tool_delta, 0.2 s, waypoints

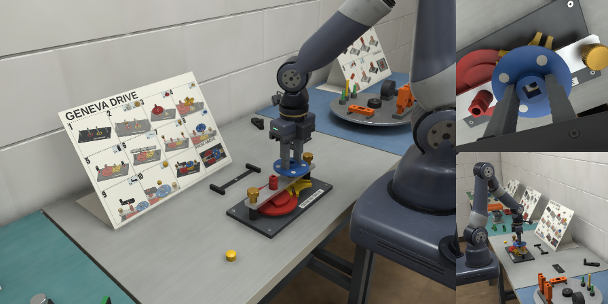R 140 454 815, 0 100 0, 79 0 61, 32. Base. Camera 1406, -2 46 89, 100 4 0

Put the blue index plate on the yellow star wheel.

R500500505500500500468 B500500500
